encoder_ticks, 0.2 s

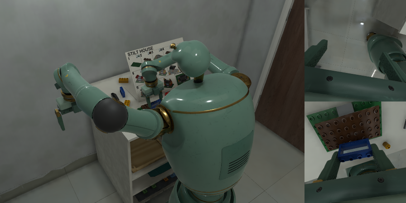R joints 118 7 -98 100 -109 109 60, 442 8 76, -13 -13 -98, -7 -99 14, 63. L joints 50 141 -27 120 164 -98 31, 327 467 254, 0 0 -100, 0 -100 0, 110. Torso joints 145. Base. Camera -439 650 926, 65 -46 -61, -56 -83 2
3396,2128,934,3181,806,3283,2735,63,2615,3652,1745,3410,3912,931,2396,110,145,0,0,2048

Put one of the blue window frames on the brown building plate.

3392,2127,931,3180,803,3279,2737,53,2615,3652,1744,3410,3912,931,2396,110,145,0,0,2048
